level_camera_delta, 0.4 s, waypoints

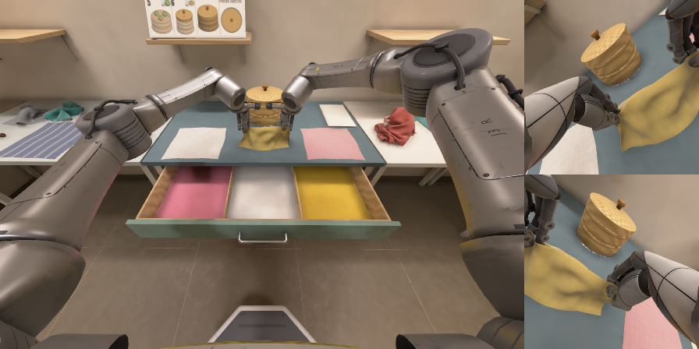R 100 423 681, 0 100 3, 7 -3 100, 0, tips 20 55 126, 26 67 137, 7 63 136, -11 62 131. L -76 427 698, 0 100 3, -7 3 -100, 0, tips 18 -47 134, 28 -59 137, 6 -58 135, -11 -52 131. Base. Head 0 46. Camera 1303, 0 72 69, 100 0 0

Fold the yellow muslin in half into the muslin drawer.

R500497501t502507496i499495499m500498499r500500500 L499494500500500500500t504469484i493522490m500510495r500500500 B500500500
